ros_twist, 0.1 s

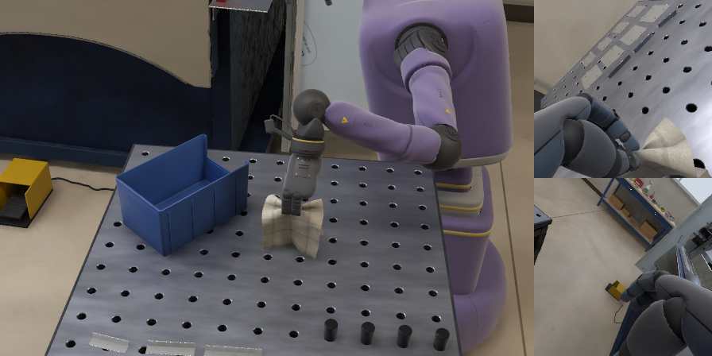R 412 36 1049, 0 0 -100, 100 0 0, 83, tips 17 -11 104, 26 92 107, 7 92 107. L 346 716 910, 1 -17 -99, 2 -99 17, 0, tips 17 -32 106, 26 -44 107, 7 -44 107. Camera 218 1809 1815, 13 -79 -60, -98 -18 2

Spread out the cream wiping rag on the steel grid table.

right_twist: {linear: {x: 0.000, y: 0.000, z: 0.000}, angular: {x: 0.00, y: 0.00, z: 0.00}}
right_gripper: {position: 0.083}
right_thumb: {thumb_x: 0.000, thumb_y: 0.000, thumb_z: 0.000}
right_index: {index_x: 0.000, index_y: 0.000, index_z: 0.000}
right_middle: {middle_x: 0.000, middle_y: 0.000, middle_z: 0.000}
left_twist: {linear: {x: 0.000, y: 0.000, z: 0.000}, angular: {x: 0.00, y: 0.00, z: 0.00}}
left_gripper: {position: 0.000}
left_thumb: {thumb_x: 0.000, thumb_y: 0.000, thumb_z: 0.000}
left_index: {index_x: 0.000, index_y: 0.000, index_z: 0.000}
left_middle: {middle_x: 0.000, middle_y: 0.000, middle_z: 0.000}
